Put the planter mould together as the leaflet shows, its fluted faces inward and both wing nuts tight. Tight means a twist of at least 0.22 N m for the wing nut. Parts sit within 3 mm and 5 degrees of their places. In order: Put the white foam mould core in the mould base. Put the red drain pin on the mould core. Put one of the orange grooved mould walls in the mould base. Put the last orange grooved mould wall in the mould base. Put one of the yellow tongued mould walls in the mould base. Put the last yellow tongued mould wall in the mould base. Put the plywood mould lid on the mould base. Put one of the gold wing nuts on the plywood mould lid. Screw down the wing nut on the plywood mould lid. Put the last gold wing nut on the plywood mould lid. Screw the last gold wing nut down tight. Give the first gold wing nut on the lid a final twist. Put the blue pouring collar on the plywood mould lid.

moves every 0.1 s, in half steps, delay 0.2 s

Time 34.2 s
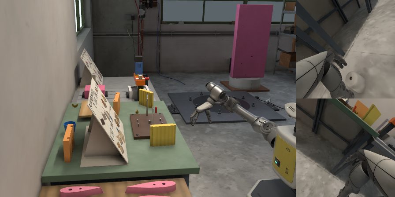C518 R596697723501600500401501487104t509490633i525612635m507613635r489613631e662688791 L599833503500600499589500454083t511498634i526400635m507399635r489457572e699757512

L496552503
L499546502
L500532500
L500516500
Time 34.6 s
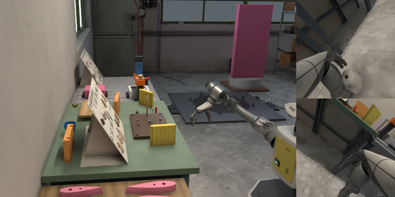C518 R596697723501600500401501487104t509490633i525612635m507613635r489613631e662688791 L598843504500600501588500453083t511498634i526400635m507399635r489457572e694762517

hold
hold
hold
Lt501495500i500504500m500504500
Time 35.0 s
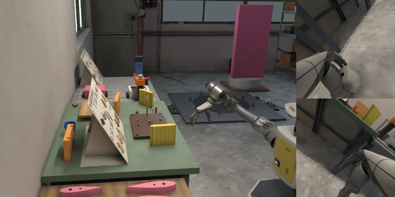C518 R596697723501600500401501487104t509490633i525612635m507613635r489613631e662688791 L598848504500600500588500453083t511498634i526400635m507399635r489457572e692763519

Lt501494500i500506500m500505500
Lt501494500i500506500m500505500
Lt501494500i500506500m500505500
Lt501495500i500506500m500505500
Lt501495500i500505500m500505500
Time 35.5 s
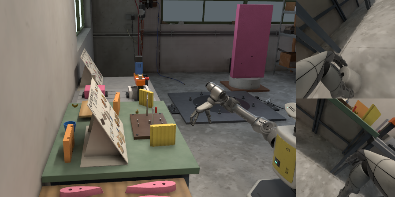C518 R596697723501600500401501487104t509490633i525612635m507613635r489613631e662688791 L598848504500600500588500453072t511493634i526405635m507404635r489457572e692763519

Lt501495500i500505500m500505500
Li500505500m500505500
Lt501496500i500505500m500505500
Lt500501500i499500500m500505500
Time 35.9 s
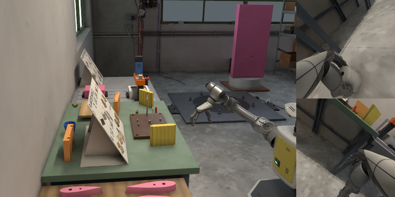C518 R596697723501600500401501487104t509490633i525612635m507613635r489613631e662688791 L598848504500600500588500453058t513486634i526413635m507411635r489457572e692763519

Li500499500m500505500
Lt500493500i500503500m500502500r500500499
Lt501481498i499509499m500506498r500500497
Lt502470495i499514498m500510497
Lt502470494i499514498m500513496r500500497
